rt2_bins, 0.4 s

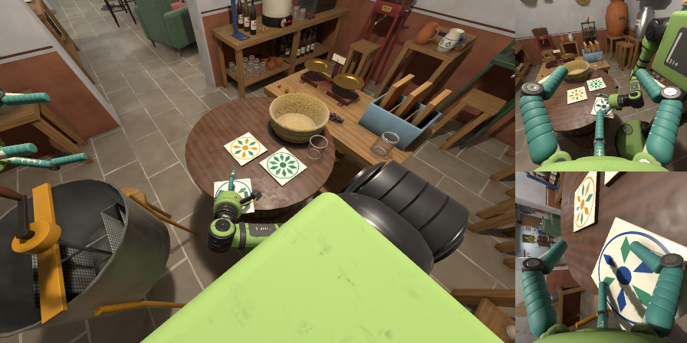R 402 -165 40, 68 -56 -48, -73 -49 -47, 101. L 448 79 403, -29 -95 -9, -88 22 42, 102. Camera 105 -42 597, 44 -34 -83, -61 -79 0

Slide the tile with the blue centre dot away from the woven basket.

0 92 112 128 128 128 108 3 128 128 128 128 128 128 0
